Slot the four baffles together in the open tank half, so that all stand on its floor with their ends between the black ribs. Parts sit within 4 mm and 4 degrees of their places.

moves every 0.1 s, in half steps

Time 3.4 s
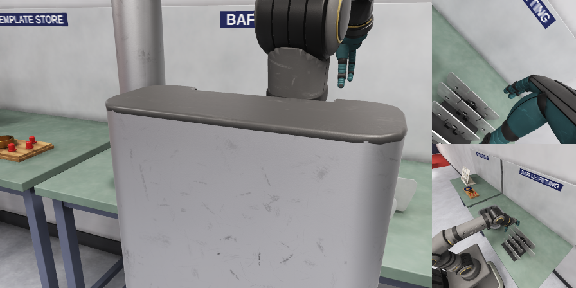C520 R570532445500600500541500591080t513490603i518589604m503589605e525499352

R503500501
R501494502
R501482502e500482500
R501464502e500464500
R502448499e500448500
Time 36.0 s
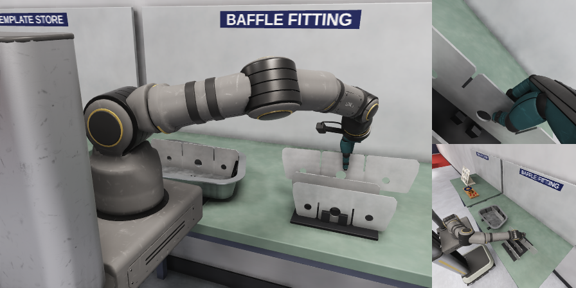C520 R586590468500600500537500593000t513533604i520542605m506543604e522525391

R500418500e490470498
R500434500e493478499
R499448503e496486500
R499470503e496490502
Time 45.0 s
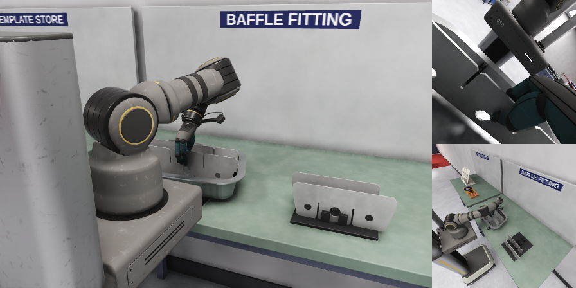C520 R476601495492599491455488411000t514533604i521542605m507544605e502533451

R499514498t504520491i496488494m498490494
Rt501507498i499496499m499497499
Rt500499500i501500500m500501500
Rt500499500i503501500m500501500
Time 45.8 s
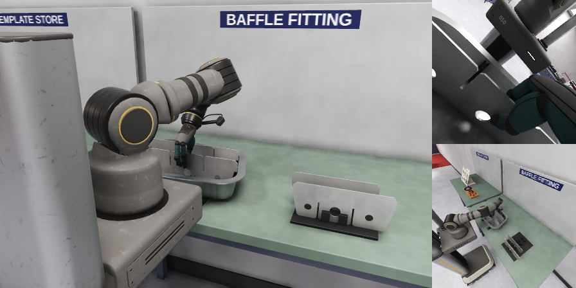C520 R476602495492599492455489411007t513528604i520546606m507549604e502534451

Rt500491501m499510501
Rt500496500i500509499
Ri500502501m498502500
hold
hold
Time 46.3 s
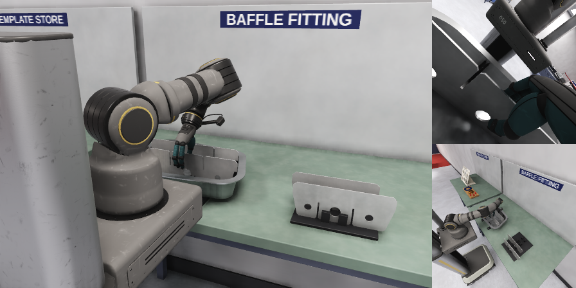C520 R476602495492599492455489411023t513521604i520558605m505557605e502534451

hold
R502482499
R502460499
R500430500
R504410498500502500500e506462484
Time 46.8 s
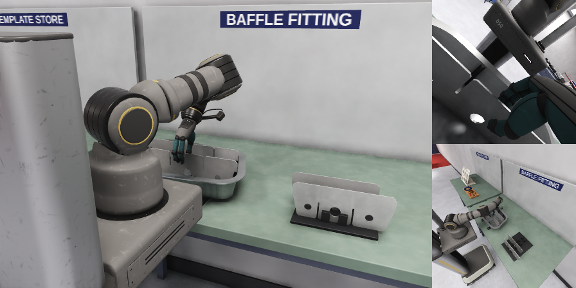C520 R476596495492599492455489411023t513521604i520558605m505557605e502531450

R518396492500516500500
R539398485500532500500
R561426475500552500500
R576458469499566498500
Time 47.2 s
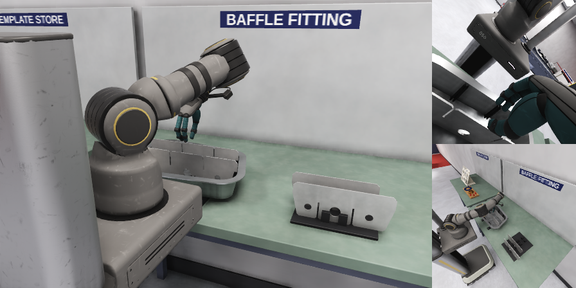C520 R481579493491599494441490420023t513521604i520558605m505557605e507522442

R584486463499572498500
R587496464501574497500
R587502464501574497500
R585502465501574497500
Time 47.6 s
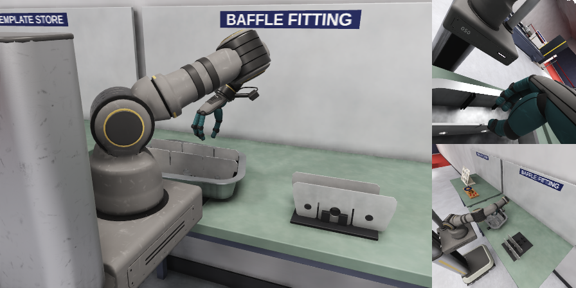C520 R496578487491600499412492453023t513521604i520558605m505557605e515518427

R585504465499574498500e527490412
R585502465499574498500
R585502465499574498500
R583502466499574498500
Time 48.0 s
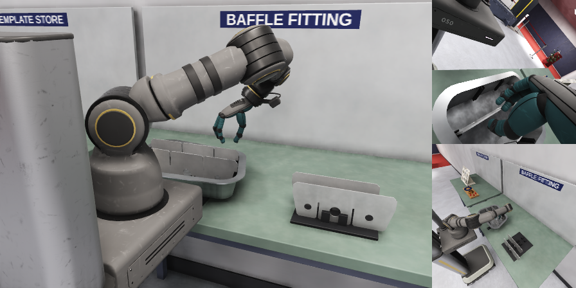C520 R511578481493600502400493497023t513521604i520558605m505557605e519515411

R584502467498574496500
R584502467498574496500
R584504467498576496500
R583504466499574498500
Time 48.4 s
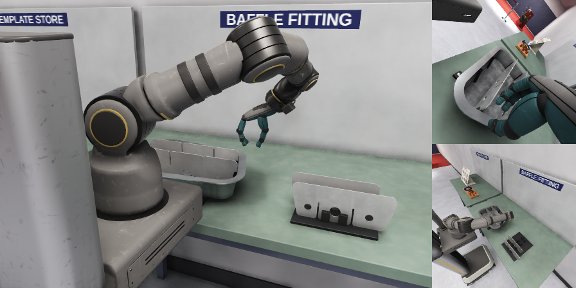C520 R526579475496600504409495541023t513521604i520558605m505557605e518512399

R583504466499574498500
R586502467497574499500
R586502467497574499500
R584502467497574499500
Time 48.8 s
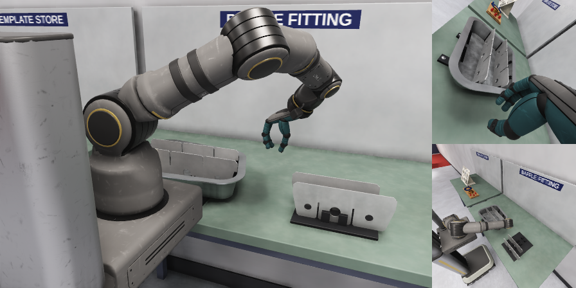C520 R541579469498600504437496577023t513521604i520558605m505557605e516509391

R584502467497574499500
R584502467497574499500
R584502467497574499500
R584504467497574499500
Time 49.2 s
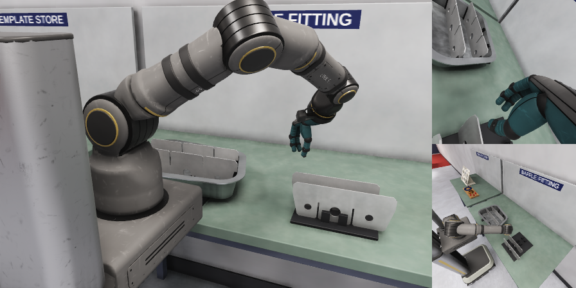C520 R556580463499600503477497597023t513521604i520558605m505557605e513506387

R584504467497574499500
R582508468496574500500
R575526471497566499500
R562544477497556499500
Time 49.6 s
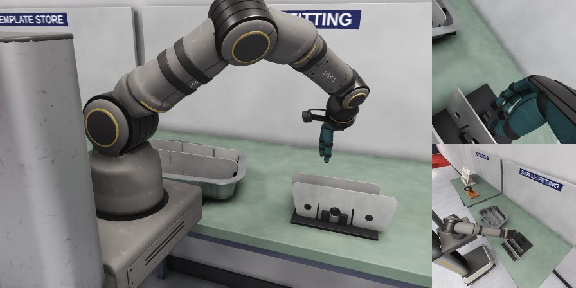C520 R571582457500600501522499598023t513521604i520558605m505557605e511503388

R540554487497536499500
R519548494
R504532500500506500500
hold
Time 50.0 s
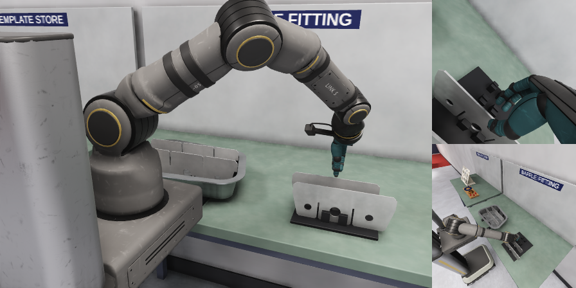C520 R576590455500600500537500593023t513521604i520558605m505557605e513506390

R498504501500500500500
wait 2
R501500502
hold
R501508502
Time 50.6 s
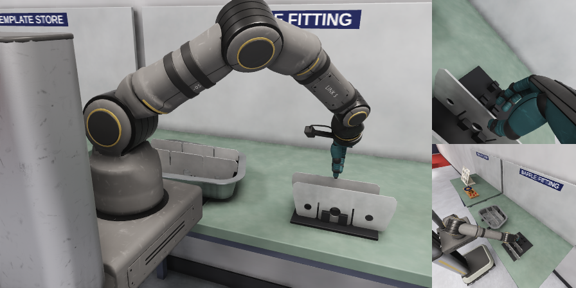C520 R576591455500600500537500593023t513521604i520558605m505557605e513506390

R500522500
R500540500
R500554500
R499556503
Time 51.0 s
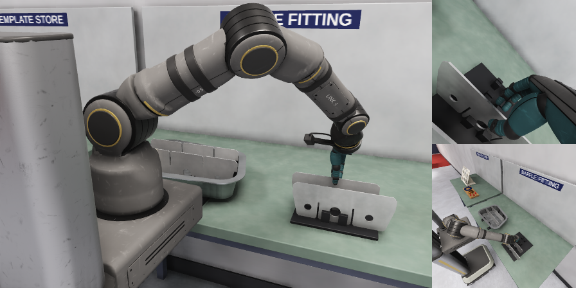C520 R576598455500600500537500593023t513521604i520558605m505557605e516511390

R499550503
R501534502
R500518500
R500506500
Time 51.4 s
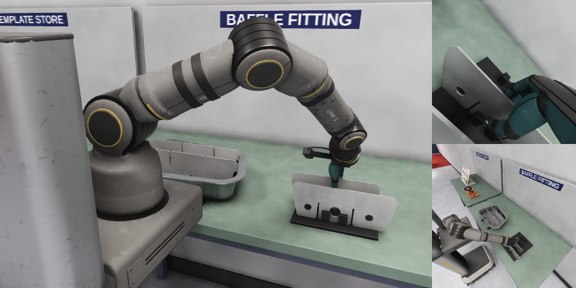C520 R576603455500600500537500593023t513521604i520558605m505557605e518513390

hold
Rt499504500i500495500m500496500
hold
Ri500495500m500496500
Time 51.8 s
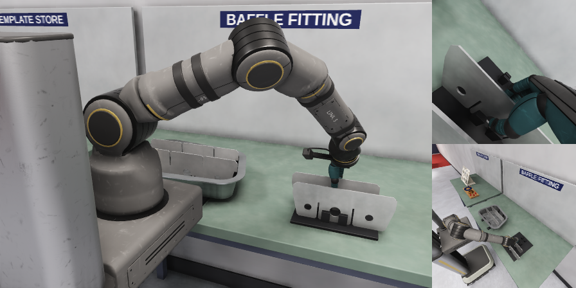C520 R576604455500600500537500593017t513524604i520554605m505554605e518513390

Rt500503500i500495500m500495500
Ri500495500
Rt500503501i500494500m500495500
Rt500503501i500494500m500495500
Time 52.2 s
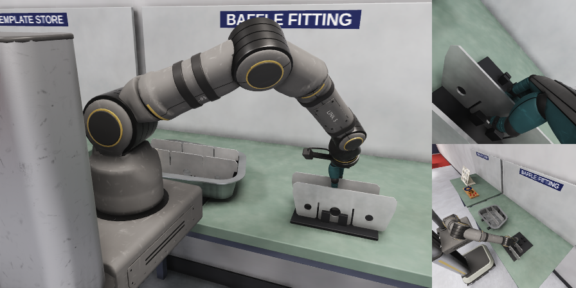C520 R576604455500600500537500593009t513527604i520548606m505549605e518513390

Rt500504500i500494500m500495500
Rt500506500i499495500m500495500
Rt500506500m500496500
Rt500504500i499498499m500497500
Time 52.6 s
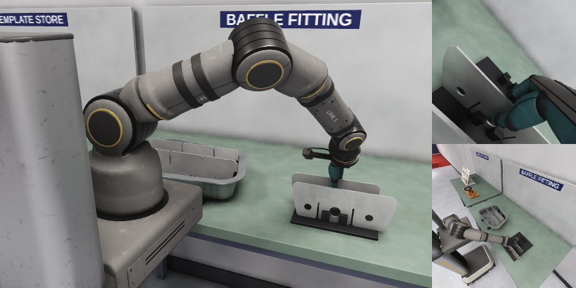C520 R576604455500600500537500593000t513531605i520544606m505544606e518513390

Rt501511496i498492497m500495497
Rt503522490i497488495m499490494
Rt504530483i495484492m498487491
Ri495485493
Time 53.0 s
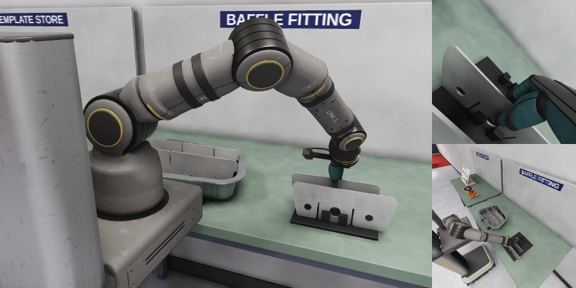C520 R576604455500600500537500593000t513532604i521542605m506542604e518513390

hold
R500490500m498489493
R500476500t504528485
R501460502
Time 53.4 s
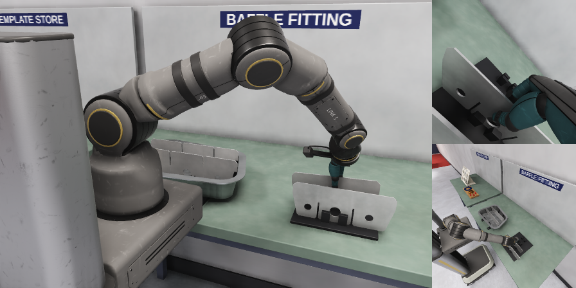C520 R576602455500600500537500593000t513533604i520542606m505543604e517513390

R501448502
R501434502
R498420501
R498412501e473460494
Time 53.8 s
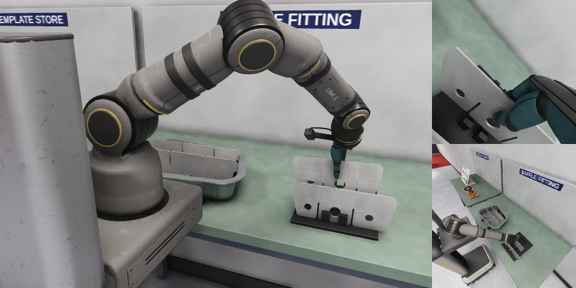C520 R576590455500600500537500593000t513533604i520542606m505543604e514507390

R500414500
R500426500
R501442502
R501462502
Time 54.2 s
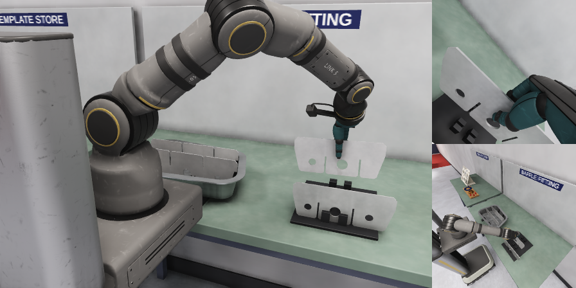C520 R576578455500600500537500593000t513533604i520542606m505543604e510501389

R501480502
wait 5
R499500503
hold
hold
R484498509500492500500
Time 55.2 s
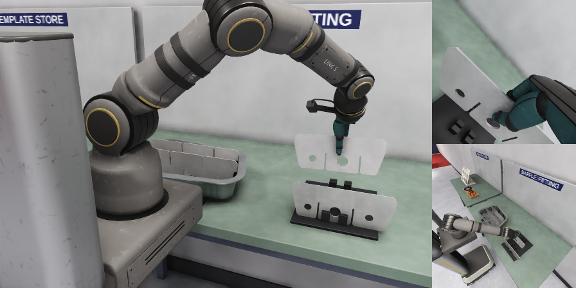C520 R576576455500600500537500593000t513533604i520542606m505543604e509500390

R464496518500480500500
R437494530502466499500
R417494539503456501500
R400494546503446501500
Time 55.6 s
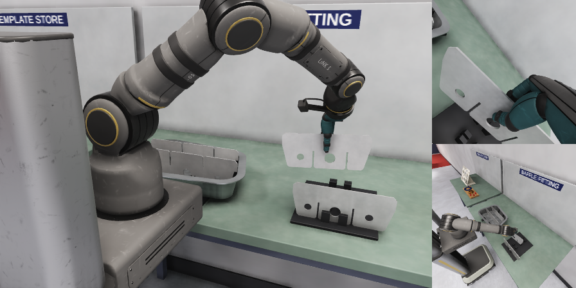C520 R567576460500600501521499598000t513533604i520542606m505543604e508499388

R389494551502440504500
R384492553502436504500
R382492554502436504500t503528485
R383492556501436502500
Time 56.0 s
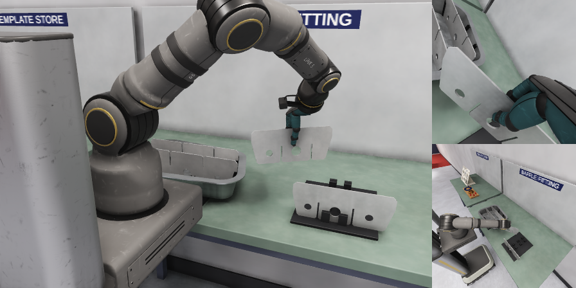C520 R547575469498600501484498599000t512533604i520542606m505543604e508499388

R383494556502436504500
R383492556502436504500
R383492556500436504500
R382492554499436503500
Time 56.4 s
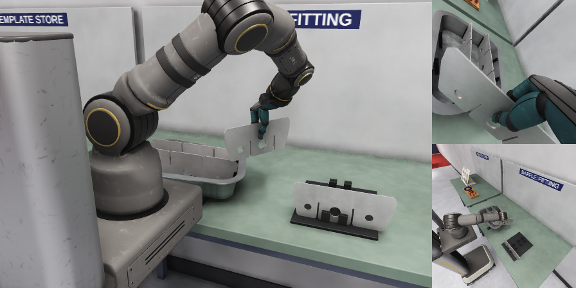C520 R527574478497600501448497585000t512533604i520542606m505543605e509500393

R382494554499436503500
R382494554500436504500
R384494555500438504500
R395502550500444504500e515528570
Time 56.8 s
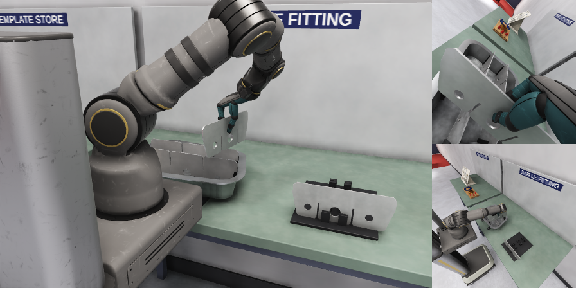C520 R506573488495600499419497559000t512533604i520542606m505543605e512502404

R410512544501452502500e512530567
R440524528501468502500
R467532515501482502500
R489526505
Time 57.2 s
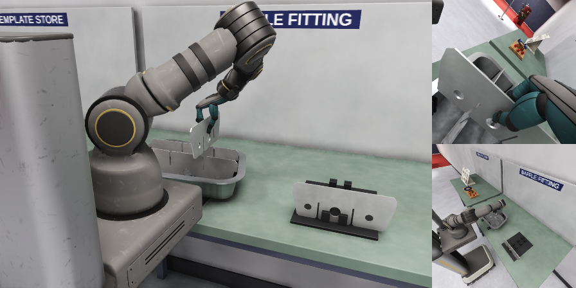C520 R493576494494600498408496539000t512533604i520542606m505543605e514507414

R498514501500498500500
hold
hold
hold
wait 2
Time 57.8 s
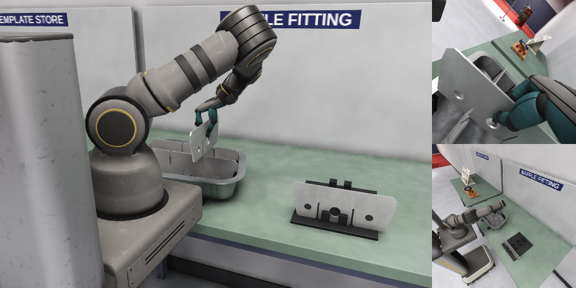C520 R493578494494600497408496538000t512533604i520542606m505543605e514508414

R502496499
hold
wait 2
R500500500501502502500
R500500500501504502500
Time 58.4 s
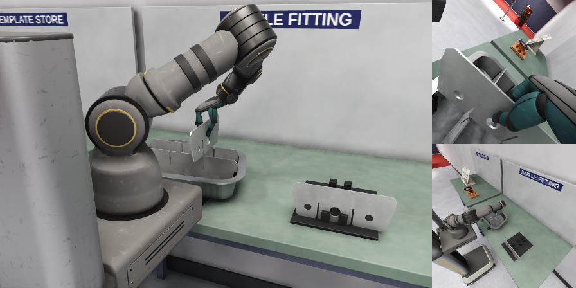C520 R493578494494600498408496538000t512533604i520542606m505543605e514508414

R499500498502506504500
R499498498502506504500
R499500498
R500504500
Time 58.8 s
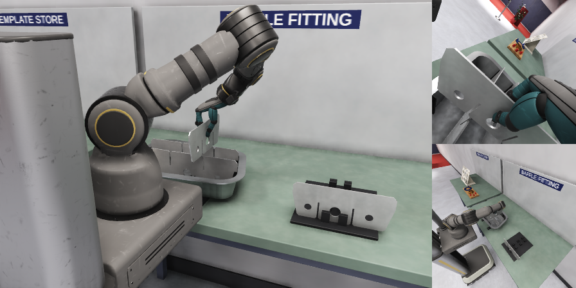C520 R493578494492600499409493541000t512533604i520542606m505543605e515508413

R500512500
R500518500
R499520498502500499500
R498518496505500498500
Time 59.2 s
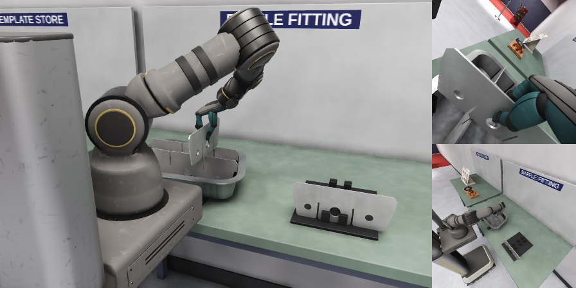C520 R493581494492600499409493541000t512533604i520542606m505543605e515509413

R499516492513500494500
R497514488516500493500
R497514488518500492500
R497514493515500494500
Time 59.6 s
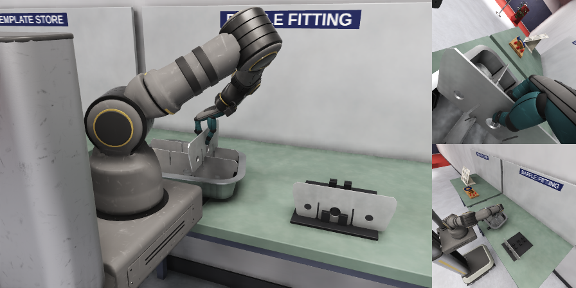C520 R492584492496600507409493540000t512533604i520542606m505543605e516509409

R499518498511500495500
R502520504507500497500
R503516503
hold
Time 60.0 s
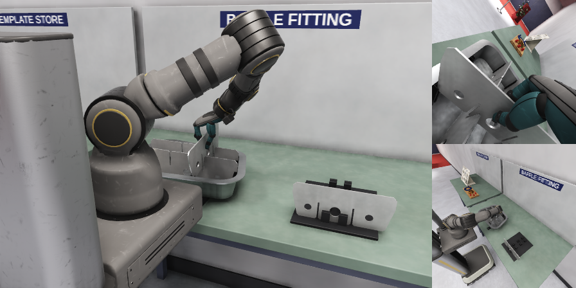C520 R492587493498599513409493540000t512533604i520542606m505543605e517510408

hold
hold
R502504505
R504510509501500497500
R503516512
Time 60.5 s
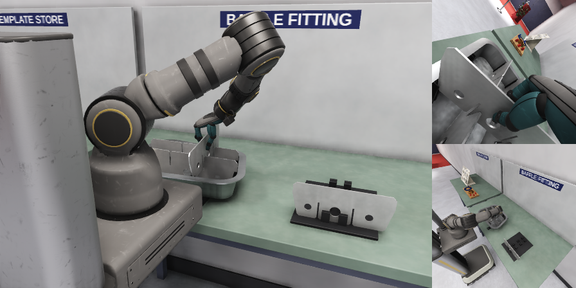C520 R493588493499599513409493540000t512533604i520542606m505543605e517511408

R502518510499500498500
R503520507496500502500
R503520507493500503500
R502518510489500505500
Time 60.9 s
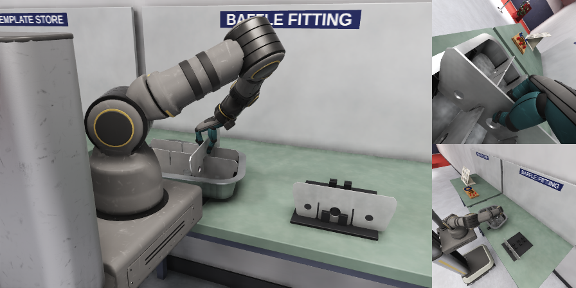C520 R493592495498599511409494540000t512533604i520542606m505543605e518513411

R500516511486500504500
R500512511488500503500
R501510506492500501500
R503506503496500502500
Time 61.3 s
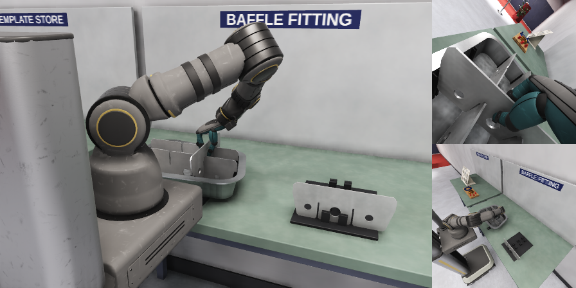C520 R493595496496600504409495541000t512533604i520542606m505543605e518515416

R506504499
R510502498498500501500
R510502498
R510502498
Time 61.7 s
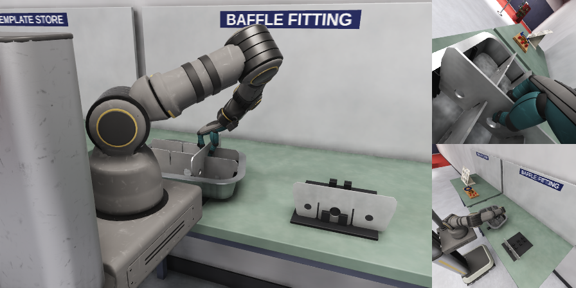C520 R494595496495600503409494541000t512533604i520542606m505543605e518516416

R508502499
R506504499496500502500
R505506502495502502500
R503510503495502502500
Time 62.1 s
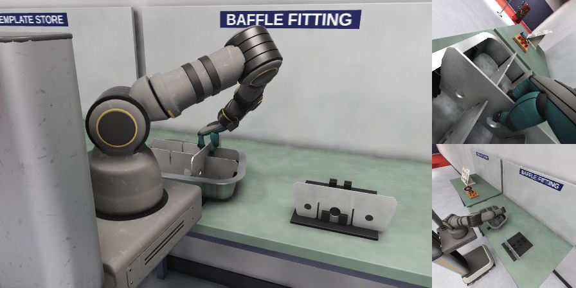C520 R494596496494600502409494541000t512534604i520543606m505544605e518517417

R501512502494500501500
R500510500
R500506500
hold
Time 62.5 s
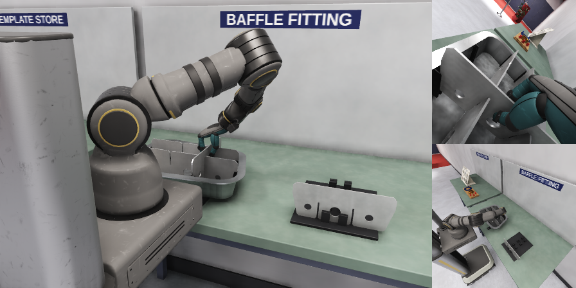C520 R494598496494600499409495541000t512534604i520543606m505544605e518518419

hold
hold
R500506500
R501512502499500498500
R501518502t504526486i495483492
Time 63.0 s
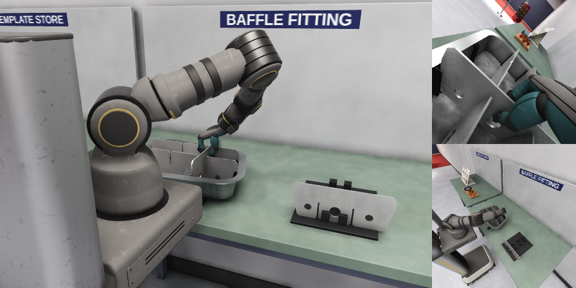C520 R494599496494600499409496541000t512534604i520543606m505544605e518518419

R501516502
R500514500
R499512498t503520491i496487495m500490495
R499508498t501507497i499496498m500497498
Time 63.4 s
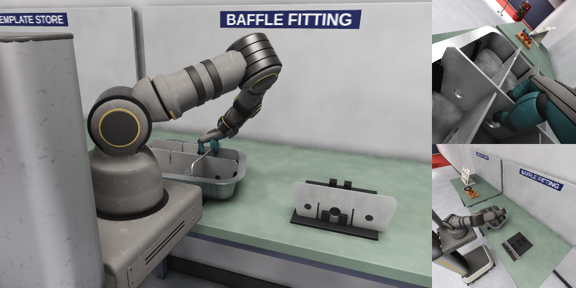C520 R494602497495600498409496541000t512533604i522542606m506543605e518520420

Rt499500500i500501500m500501500
R502500499t499500499
Rt500499500i499502500m500502500
Rt500498500i499502500m500502500
